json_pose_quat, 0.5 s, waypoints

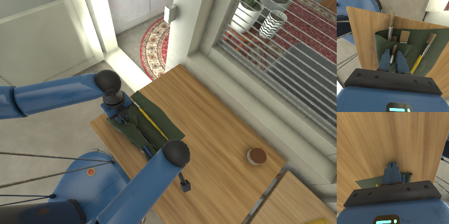R 400 -160 18, 0 3 -100, -100 0 0, 2. L 377 93 35, 0 -7 -100, 100 0 0, 20. Base. Camera 293 -200 679, 35 27 -90, 76 -65 9
{"right": {"position": [0.400, -0.160, 0.018], "rotation": [0.013, -0.705, 0.709, 0.011], "gripper": 0.002}, "left": {"position": [0.377, 0.093, 0.035], "rotation": [0.023, 0.706, 0.707, -0.026], "gripper": 0.020}, "base": [0.000, 0.000, 0.000]}

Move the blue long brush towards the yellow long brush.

{"right": {"position": [0.399, -0.161, 0.018], "rotation": [0.016, -0.707, 0.707, 0.013], "gripper": 0.000}, "left": {"position": [0.377, 0.087, 0.033], "rotation": [0.024, 0.706, 0.707, -0.026]}}
